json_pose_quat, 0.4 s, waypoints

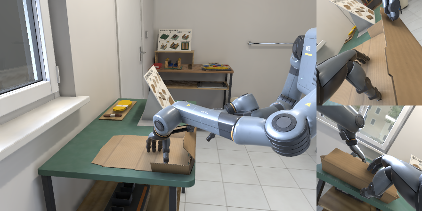R 493 -29 86, 46 23 -86, 88 0 47, 60, tips 17 8 123, 27 85 124, 6 85 124, -16 82 121. L 644 56 16, 2 -3 -100, -43 90 -3, 96, tips 17 12 121, 29 -106 123, 6 -107 124, -18 -107 121. Base. Camera 514 920 489, 15 -94 -29, -99 -16 -1
{"right": {"position": [0.493, -0.029, 0.086], "rotation": [0.091, 0.664, 0.700, 0.249], "gripper": 0.060, "thumb": [0.017, 0.008, 0.123], "index": [0.027, 0.085, 0.124], "middle": [0.006, 0.085, 0.124], "ring": [-0.016, 0.082, 0.121]}, "left": {"position": [0.644, 0.056, 0.016], "rotation": [0.009, -0.223, 0.975, -0.015], "gripper": 0.096, "thumb": [0.017, 0.012, 0.121], "index": [0.029, -0.106, 0.123], "middle": [0.006, -0.107, 0.124], "ring": [-0.018, -0.107, 0.121]}, "base": [0.000, 0.000, 0.000]}

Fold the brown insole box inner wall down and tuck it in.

{"right": {"position": [0.533, -0.028, 0.077], "rotation": [0.092, 0.665, 0.702, 0.237], "gripper": 0.061, "middle": [0.006, 0.085, 0.125], "ring": [-0.017, 0.088, 0.121]}, "left": {"position": [0.642, 0.056, 0.004], "rotation": [0.004, -0.222, 0.975, -0.017], "gripper": 0.088, "thumb": [0.017, 0.007, 0.122], "middle": [0.006, -0.104, 0.125]}}
